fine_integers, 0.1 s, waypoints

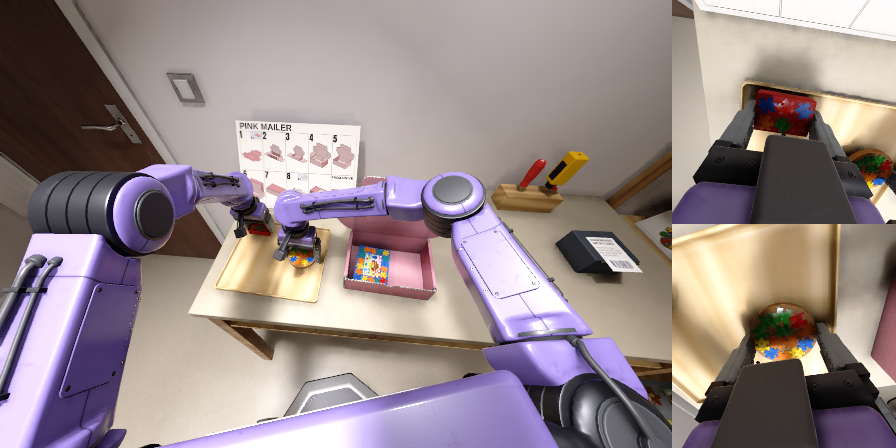R 510 26 27, 0 0 -100, -33 -94 0, 88. L 645 157 30, 20 -7 -98, -32 -95 0, 74. Base. Camera 127 -13 618, 63 -11 -77, -17 -99 0
51047,2629,2734,30965,-5280,53,8789,64468,15652,3029,30493,-4978,3198,7422,0,0,0

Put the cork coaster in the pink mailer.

50445,2353,5608,30949,-5277,12,7790,63964,15813,5163,30518,-4986,3154,6422,-1,0,-12
